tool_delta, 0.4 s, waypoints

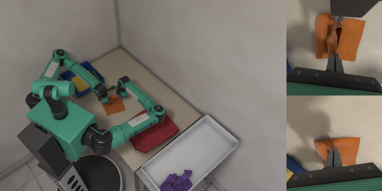R -184 1476 1128, -21 98 6, 43 15 -89, 2. L -284 1475 1085, 9 98 18, 33 15 -93, 2. Base. Camera 1543, 0 79 61, 100 0 0

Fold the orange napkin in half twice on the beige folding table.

R499501502500500500498 L499501501501500500499 B500500500
